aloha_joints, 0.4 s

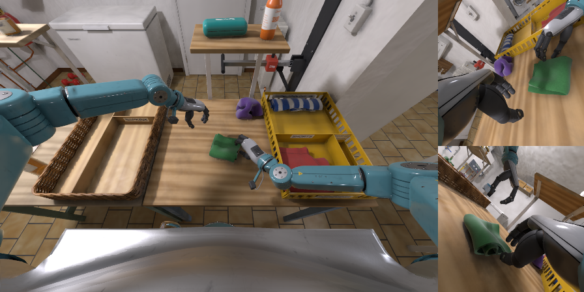R joints 53 44 -101 107 -48 -46 110, 465 -90 40, 52 29 -80, 70 39 60, 26, tips 15 26 124, 21 68 125, 4 68 125. L joints 84 35 -96 89 79 -40 1, 539 87 119, 0 0 -100, -58 82 0, 39, tips 15 -20 124, 21 -74 125, 4 -74 125. Torso joints 339. Base. Head 0 57. Camera 127 0 581, 54 0 -84, 0 -100 0
[1.459, 0.607, -1.671, 1.549, 1.381, -0.696, 0.022, 0.41, 0.015, -0.020, 0.124, 0.021, -0.074, 0.125, 0.004, -0.074, 0.125, 0.919, 0.776, -1.762, 1.874, -0.841, -0.799, 1.927, 0.27, 0.015, 0.026, 0.124, 0.021, 0.068, 0.125, 0.004, 0.068, 0.125, 0.339, 0.000, 0.000, 0.000, 0.001, 1.000]

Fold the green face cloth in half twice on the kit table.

[1.459, 0.607, -1.671, 1.548, 1.380, -0.696, 0.022, 0.41, 0.015, -0.020, 0.124, 0.021, -0.074, 0.125, 0.004, -0.074, 0.125, 0.969, 0.726, -1.790, 1.857, -0.752, -0.788, 1.881, 0.29, 0.015, 0.025, 0.124, 0.021, 0.068, 0.125, 0.004, 0.068, 0.125, 0.339, 0.000, 0.000, 0.000, 0.001, 1.000]
